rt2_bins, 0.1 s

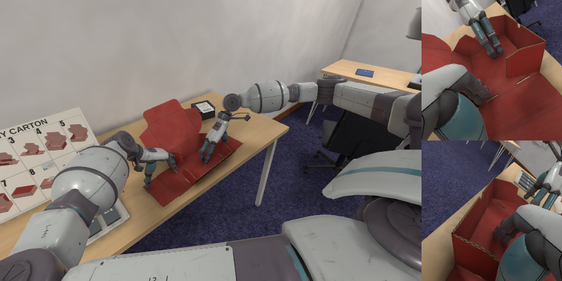R 689 -1 840, 2 4 -100, -15 99 3, 119, tips 21 -16 150, 30 130 153, 6 130 154. L 717 275 849, 1 1 -100, -20 98 1, 119, tips 21 14 152, 30 -128 154, 6 -127 155. Base. Camera 144 453 1480, 62 -48 -62, -62 -78 -1

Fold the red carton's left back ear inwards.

0 128 128 128 128 128 128 18 128 128 128 128 128 128 128 128 128 130 121 128 128 127 127 0 128 128 128 128 128 128 129 127 127 128 128 128
